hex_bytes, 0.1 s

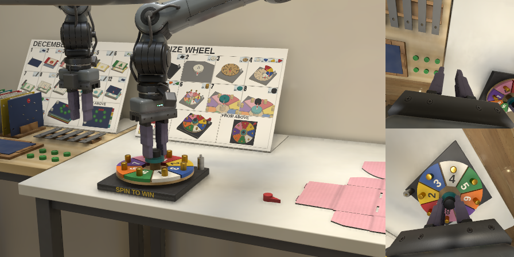R -88 344 1164, 0 100 0, -79 0 -61, 27. L -293 309 1372, 0 100 0, 91 0 -41, 29. Base. Camera 421, 0 24 97, 100 1 0

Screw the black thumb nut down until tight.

7F87F5801800807A6BFFF800800800800800800B22800800800
